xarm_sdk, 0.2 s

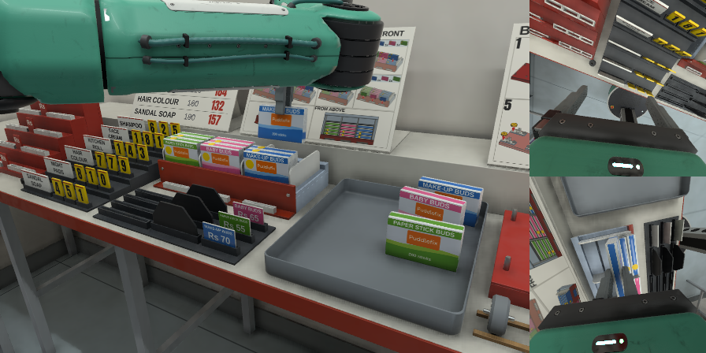R 645 -372 1032, -18 5 -98, -95 23 19, 18. L 558 249 1101, 0 0 -100, 0 -100 0, 110. Base. Camera -194 -627 1226, 87 32 -38, 33 -94 -5
right.set_servo_cartesian([644.8, -372.2, 1031.6, 169.1, 0.2, -103.6])
right.set_gripper_position(138)
left.set_servo_cartesian([557.7, 248.9, 1101.2, -179.9, 0.1, 0.0])
left.set_gripper_position(850)
base.move(0.0, 0.0, 0.0)

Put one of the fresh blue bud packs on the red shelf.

right.set_servo_cartesian([655.3, -364.7, 1026.9, 168.9, 0.7, -103.1])
right.set_gripper_position(110)
left.set_servo_cartesian([557.6, 249.1, 1101.5, -180.0, 0.1, 0.0])
base.move(0.0, 0.1, 0.0)
